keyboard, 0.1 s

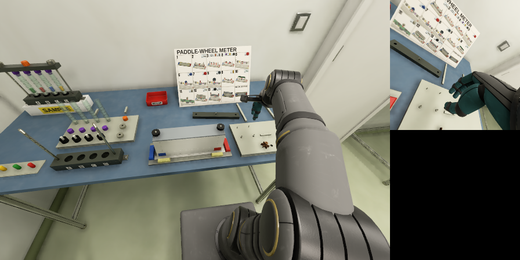R 232 370 424, 0 100 0, 31 0 95, 18, tips 12 24 104, 20 55 105, 5 54 105. Base. Head -7 47. Camera 530, 0 73 68, 100 0 0

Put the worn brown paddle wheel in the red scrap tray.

> d5 f2 q4
